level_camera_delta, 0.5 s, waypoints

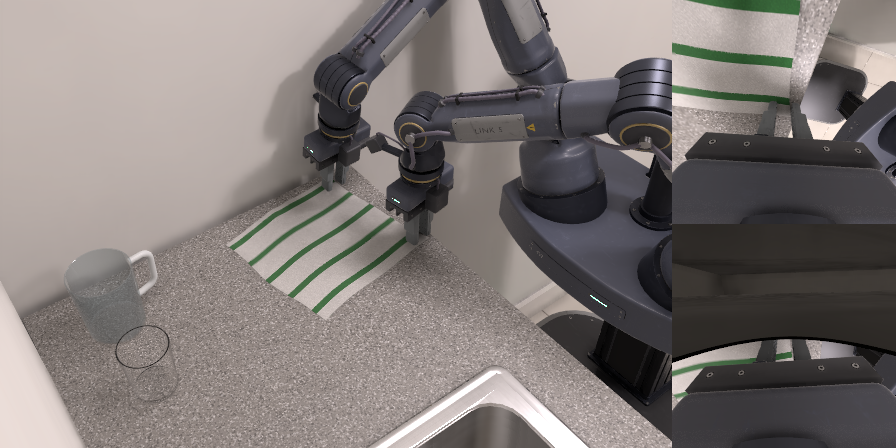R -46 873 1036, -11 99 11, 79 1 62, 20. L 94 873 896, 0 100 0, 71 0 70, 20. Camera 1797, -3 69 73, 100 5 0

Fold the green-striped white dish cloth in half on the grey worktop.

R494502496501499499480 L496502494500500499482
